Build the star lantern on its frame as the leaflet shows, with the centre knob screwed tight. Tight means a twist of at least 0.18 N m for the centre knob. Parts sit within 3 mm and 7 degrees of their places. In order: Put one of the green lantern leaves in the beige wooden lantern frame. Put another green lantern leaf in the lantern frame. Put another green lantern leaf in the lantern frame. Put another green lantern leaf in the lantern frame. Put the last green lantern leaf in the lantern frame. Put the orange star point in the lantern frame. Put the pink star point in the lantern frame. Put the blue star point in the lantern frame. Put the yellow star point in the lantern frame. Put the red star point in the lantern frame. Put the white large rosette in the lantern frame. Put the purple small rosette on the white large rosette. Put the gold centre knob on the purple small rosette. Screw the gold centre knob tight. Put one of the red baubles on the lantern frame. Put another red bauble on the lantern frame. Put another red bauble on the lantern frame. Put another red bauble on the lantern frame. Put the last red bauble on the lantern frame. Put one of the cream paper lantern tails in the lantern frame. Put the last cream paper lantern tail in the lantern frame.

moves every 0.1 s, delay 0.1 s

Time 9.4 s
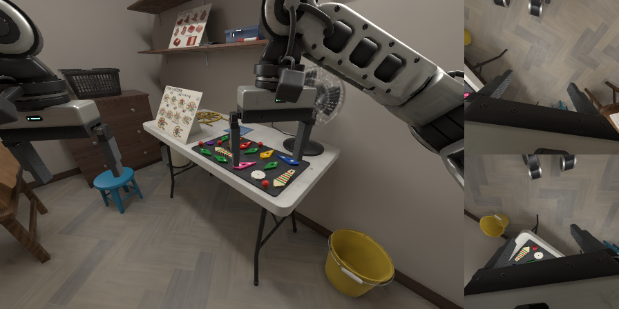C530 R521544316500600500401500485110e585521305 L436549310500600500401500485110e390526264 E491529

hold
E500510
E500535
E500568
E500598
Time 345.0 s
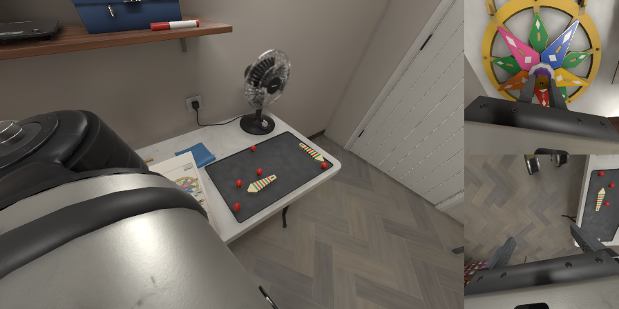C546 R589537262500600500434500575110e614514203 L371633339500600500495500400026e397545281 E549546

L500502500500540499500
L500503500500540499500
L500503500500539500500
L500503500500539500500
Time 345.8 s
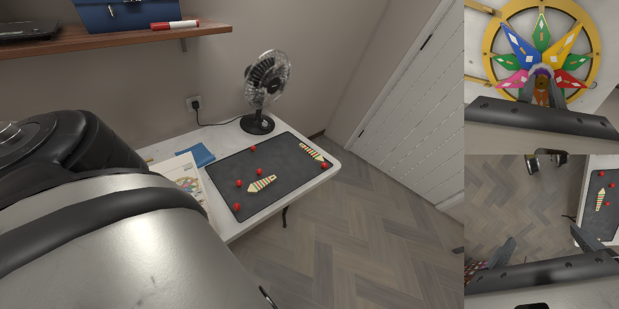C546 R589537262500600500434500575110e613514203 L371633339500600499408500460026e397546280 E549546

L500503500500540499500
L500503500500539500500
L500503500500539500500
L500503500500540499500
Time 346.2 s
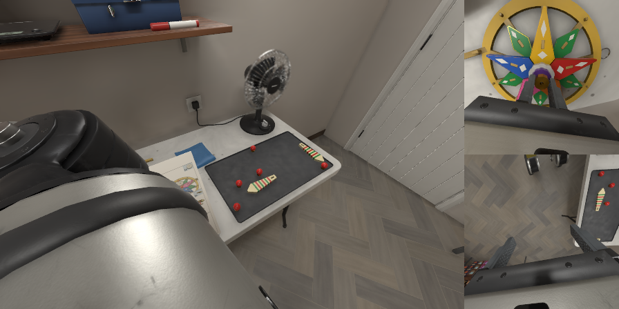C546 R589537262500600500434500575110e614514203 L371633339500600499401500517026e397546280 E549546

L500503500500540499500
L500503500500540500500
L500503500500540499500
L500503500500540499500
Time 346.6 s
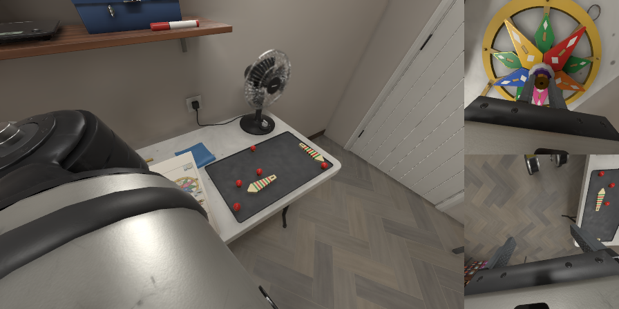C546 R589537262500600500434500575110e613514203 L371633339500600499433501574026e397546280 E549546

L500503500500540499500
L500503500500540499500
L500503500500539499500
L500503500500539499500
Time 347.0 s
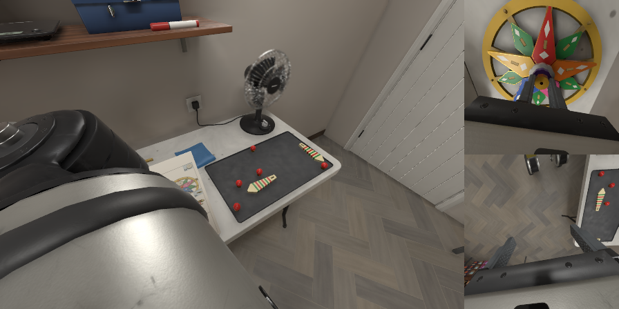C546 R589537262500600500434500575110e613514203 L371633339500600499486501599026e397547280 E549546

L500503500500540499500
L500503500500540500500
L500503500500537500500
L500503500500532500500
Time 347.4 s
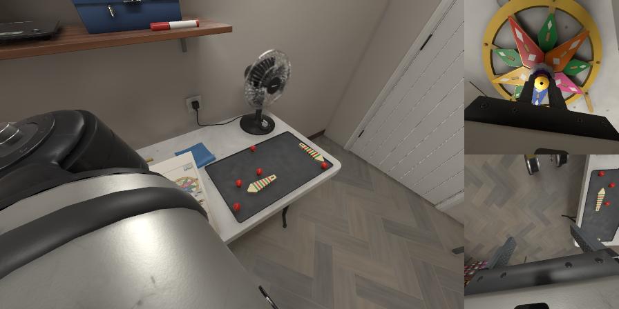C546 R589537262500600500434500575110e613514203 L371633339500600499540501591026e397547280 E549546

L500503500500525499500
L500503500500519499500
L500503500500512500500
L500503500500506500500
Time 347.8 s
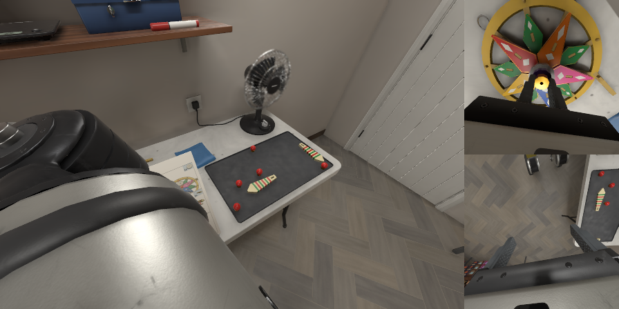C546 R589537262500600500434500575110e614514203 L371633339500600499561500579026e397547280 E549546

hold
hold
L500501500500500500514
hold
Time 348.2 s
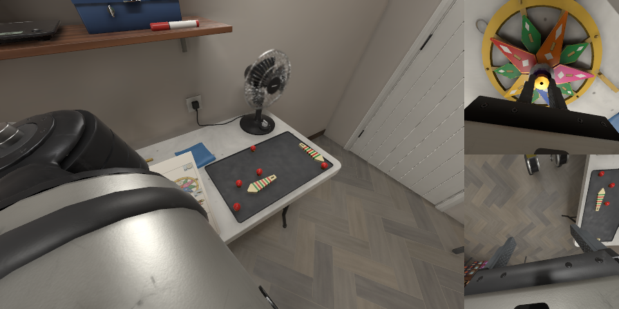C546 R589537262500600500434500575110e614514203 L371633339500600499562500579030e397547280 E549546

hold
hold
L500499500500499500500
L500500500500494500500
L500500500500489500500
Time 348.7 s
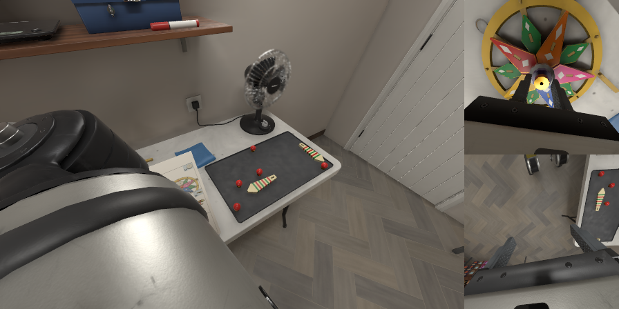C546 R589537262500600500434500575110e614514203 L371634339500600499559500581040e397547280 E549546

L500500500500485500500
L500500500500480500500
L500501500500468500500
L500501500500456500500
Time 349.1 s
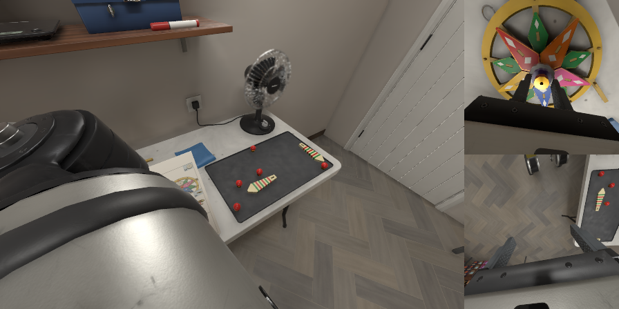C546 R589537262500600500434500575110e614514203 L371634339500600500528500596040e397547280 E549546

L500500500500451500500
L500500500500450500500
L500500500500450501500
L500500499499450500500
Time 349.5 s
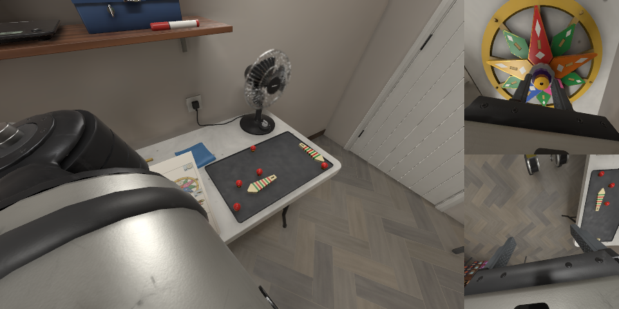C546 R589537262500600500434500575110e614514203 L371634339500600500455500590040e397547280 E549546

L500500499499450500500
L501500500500450500500
L501500500500451500500
L500500500500450500500
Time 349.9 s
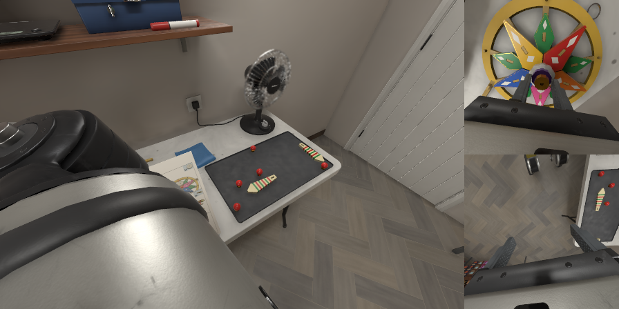C546 R589537262500600500434500575110e614514203 L371634338501600500406501535040e397547279 E549546

L499500500500450500500
L499500500499450500500
L500500500499450500500
L501500501500450501500
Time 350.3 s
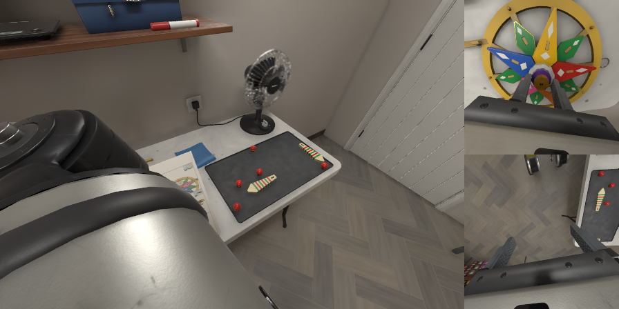C546 R589537262500600500434500575110e614514203 L371634339501600499408500461040e397547280 E549546

L500500501500450501500
L500500500500450500500
L500500500500450500500
L500500500500450500500
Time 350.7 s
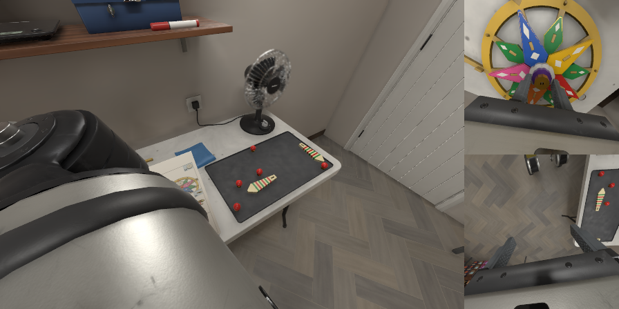C546 R589537262500600500434500575110e614514203 L371634339500600499460500408040e397546280 E549546

L500500500500451500500
L500500500500451500500
L501500500500450500500
L501499500500450500500
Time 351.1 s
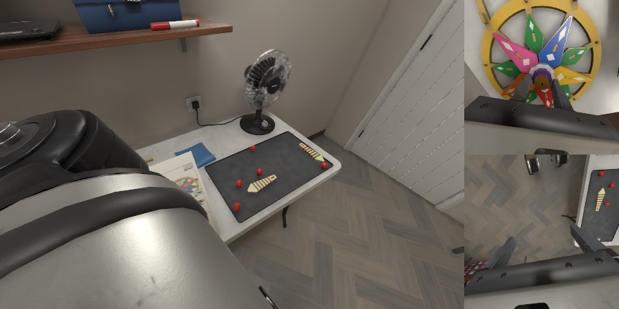C546 R589537262500600500434500575110e614514203 L371634339500600500533499406040e397546280 E549546

L500500500500450500500
L499500500500451500500
L500500500500457500500
L500500500500466501500
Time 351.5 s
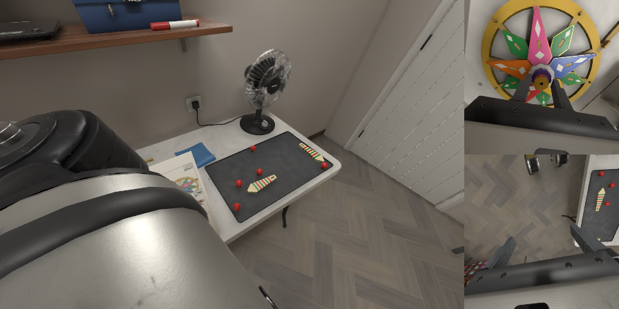C546 R589537262500600500434500575110e614514203 L371634339501600500583499444040e397546280 E549546

L500500500500480500500
hold
hold
hold
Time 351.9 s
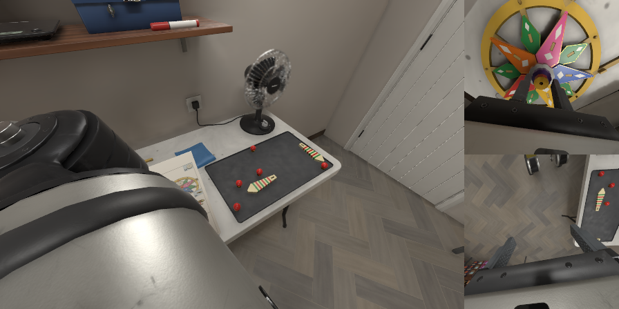C546 R589537262500600500434500575110e614514203 L371633339501600500594499466040e397546280 E549546

L500500500500500500460
hold
hold
hold
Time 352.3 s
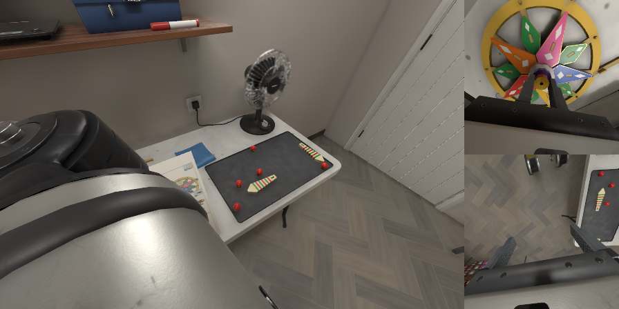C546 R589537262500600500434500575110e613514203 L371634339501600500594499466028e397546280 E549546

L500501500
L500502500
L500503500
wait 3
L500503500500503500500
L500503500500509500500
L500503500500516500500
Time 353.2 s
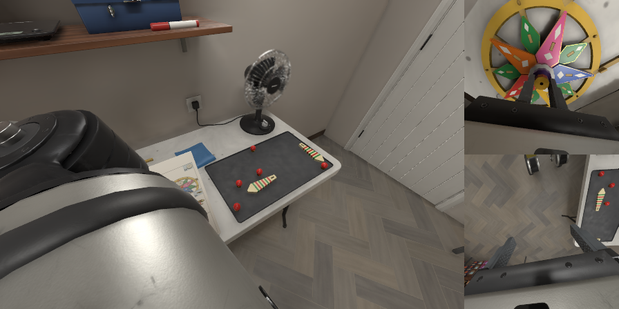C546 R589537262500600500434500575110e613514203 L371634339501600500591499458028e397546280 E549546

L500503500500522500500
L500503500500528500500
L500503500500534500500
L500503500500538500500
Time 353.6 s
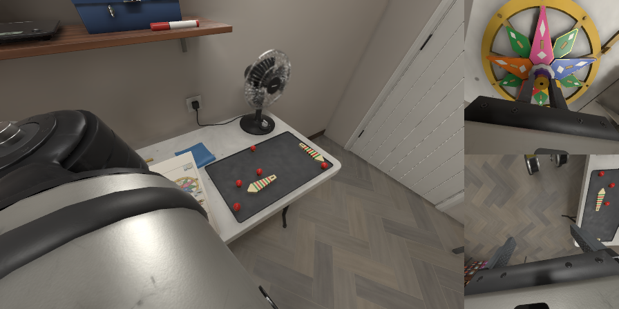C546 R589537262500600500434500575110e613514203 L371634339501600500564499423028e397546280 E549546

L500503500500540500500
L500503500500540500500
L500503500500540500500
L500503500500540500500
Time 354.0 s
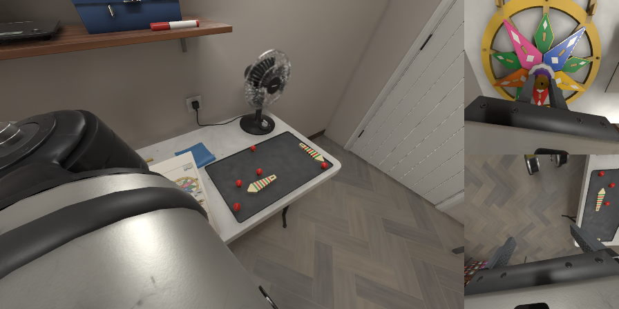C546 R589537262500600500434500575110e613514203 L371634339500600499510499400028e397546280 E549546

L500503500500540500500
L500503501500539500500
L500503501500539500500
L500503501500540499500
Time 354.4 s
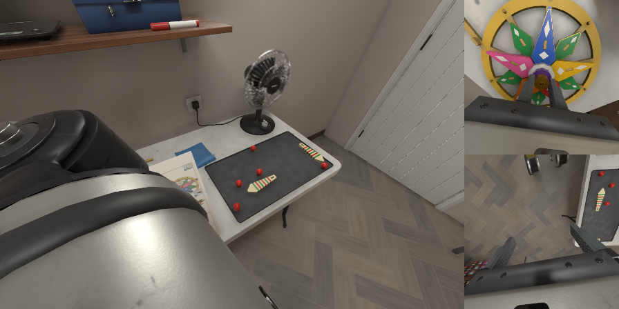C546 R589537262500600500434500575110e613514203 L371634339500600499453499412028e397546280 E549546

L500503501500540499500
L500502501501540500500
L500503501501540500500
L500503501500540499500
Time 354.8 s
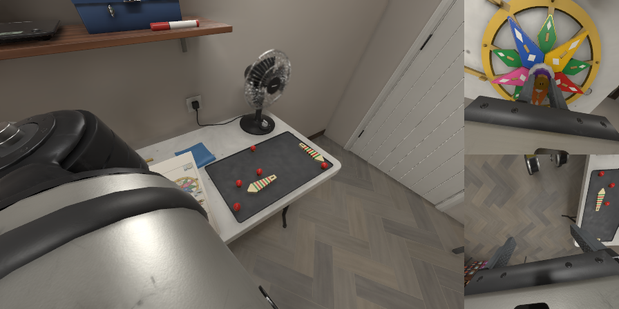C546 R589537262500600500434500575110e613514203 L371634339500600499412500453028e397547280 E549546

L500503501500540499500
L500502501500540500500
L500503501501540500500
L500503501501539499500
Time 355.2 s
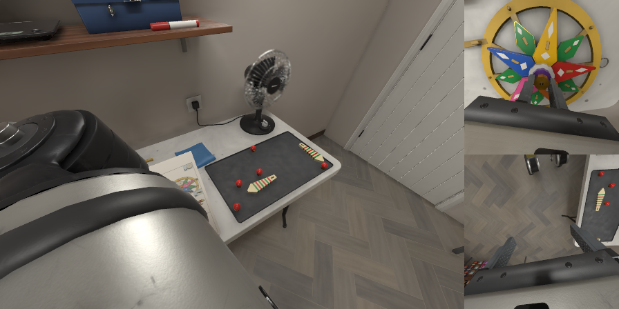C546 R589537262500600500434500575110e613514203 L371634339500600500401500510028e397547280 E549546

L500503501500539499500
L500502501500540500500
L500503501500540500500
L500503501500540500500
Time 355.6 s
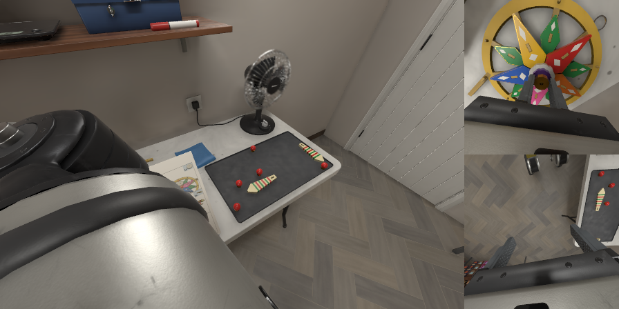C546 R589537262500600500434500575110e614514203 L371634339500600499418501558028e397547280 E549546

L500503501500540500500
L500503501500540499500
L501503501500540499500
L501503501500540500500
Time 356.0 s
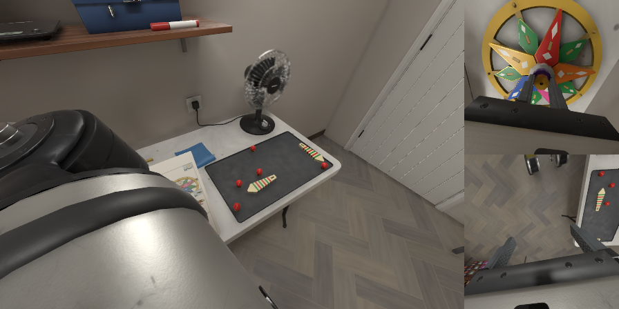C546 R589537262500600500434500575110e613514203 L371634339500600499465501594028e397547280 E549546

L501503501500540500500
L501503500500539499500
L501502500500539499500
L501503500500537499500
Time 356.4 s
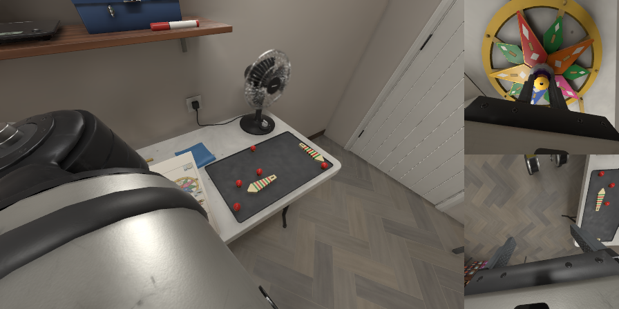C546 R589537262500600500434500575110e614514203 L371634339500600499529501596028e397547280 E549546

L501503500500532499500
L501503500500526499500
L501503500500519499500
L501503500500512499500
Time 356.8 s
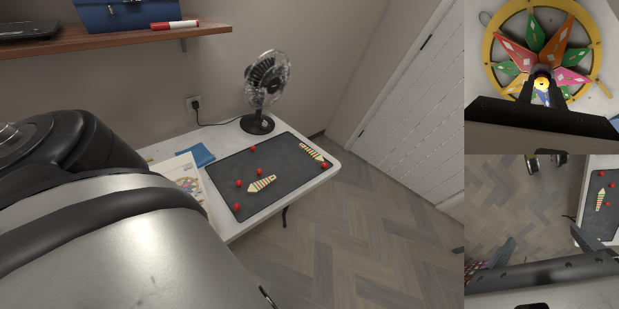C546 R589537262500600500434500575110e614514203 L371634339500600499559501581028e397547280 E549546

hold
hold
L500501500500500500514
L500501500500500500512
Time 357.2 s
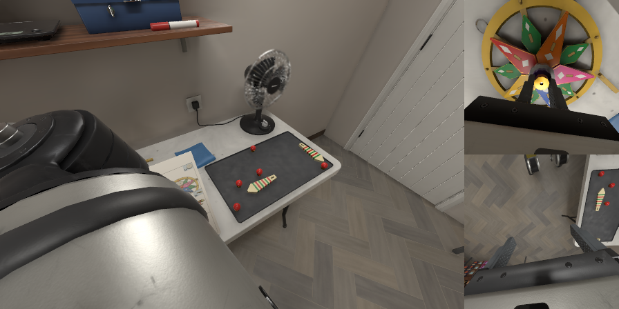C546 R589537262500600500434500575110e614514203 L371634339500600499561501579035e397547280 E549546

hold
hold
L500499500500499500500
L500499501500495500500
L500500501500490500500
